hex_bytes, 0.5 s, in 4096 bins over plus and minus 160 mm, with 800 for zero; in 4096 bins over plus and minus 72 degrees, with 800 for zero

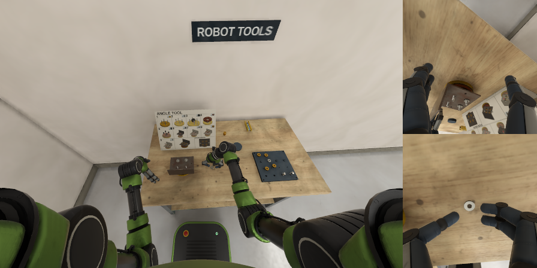R 76 861 397, 0 100 0, 100 0 3, 34, tips 0 -26 130, 12 25 130, -12 25 131. L -305 790 339, 22 97 13, -50 0 86, 126, tips 0 75 145, 12 -74 147, -12 -74 147. Base. Head 0 52. Camera 887, 0 78 62, 100 0 0

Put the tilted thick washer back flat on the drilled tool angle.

7FF80A8B7800800800BA7800800800800800800800800800800800800800800800000800800800800800800800800800800800800800800
